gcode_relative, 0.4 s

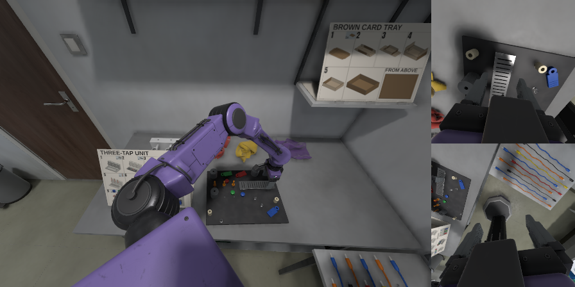R 392 -162 492, 0 0 -100, 0 -100 0, 94. L 575 249 73, 0 0 -100, -58 -81 0, 64. Base. Head 53 45. Camera 99 65 783, 42 56 -71, 80 -60 0

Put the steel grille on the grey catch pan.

T2 G91 G1 X1.8 Y2.3 Z-22.1
